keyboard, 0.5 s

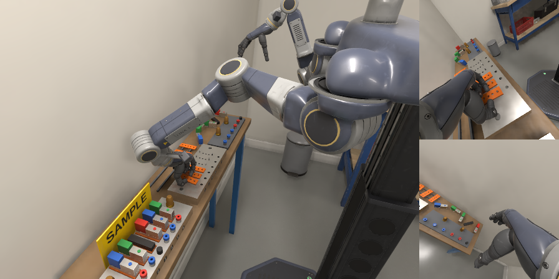R 192 257 1100, 0 100 0, -93 0 36, 96, tips 15 -12 123, 21 106 124, 4 106 125, -13 107 122, -28 104 102. L -62 560 649, 19 98 -1, -45 7 -89, 11, tips 17 -28 106, 18 -63 108, 7 -44 64, -10 -42 57, -22 -41 52. Base. Camera 581, 1 52 85, 100 -2 0

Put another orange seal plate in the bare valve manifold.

L> r5 k1 l1 x11
